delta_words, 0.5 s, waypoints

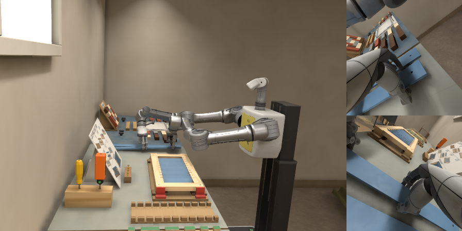R -161 610 1992, 7 99 -10, 13 -10 -99, 47, tips 13 18 134, 26 81 135, 7 81 135, -11 45 61. L 32 603 2018, 0 100 0, 17 0 -99, 37, tips 13 -15 128, 16 -88 128, 7 -48 72, -11 -45 64. Base. Camera 1475, 1 18 98, 100 -6 0

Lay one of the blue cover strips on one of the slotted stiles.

R right 0 close 15t501520496i499490499m499490498r500501499 L right 6 up 42 near 26 ccw 1 open 4t499503501i500498502m500500507r500501507
